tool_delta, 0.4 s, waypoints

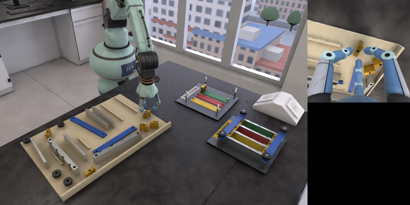R -32 669 894, -3 100 5, 48 6 -88, 30, tips 0 -23 147, 20 12 146, -20 12 147. Base. Camera 733, 0 58 82, 100 0 0

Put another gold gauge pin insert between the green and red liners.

R500502524500500500499t500500501i499500500m500500500 B500500500
